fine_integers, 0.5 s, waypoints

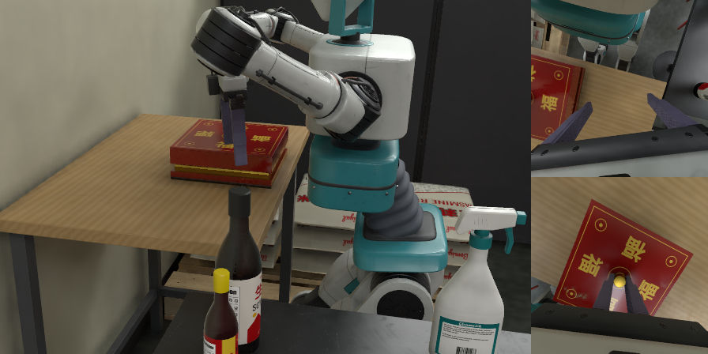R 350 -122 98, 3 1 -100, 31 -95 0, 25. L 285 147 143, -8 -4 -100, -39 92 0, 128. Base. Camera 3 1379 562, 16 -92 -36, -98 -18 3
35029,-12186,9824,-30988,-4849,-562,2489,28495,14744,14325,6051,-29943,285,12800,0,0,0

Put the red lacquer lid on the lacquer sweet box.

35053,-12197,9012,-30989,-4850,-569,0,28500,14737,14318,6051,-29943,287,12800,1,1,0
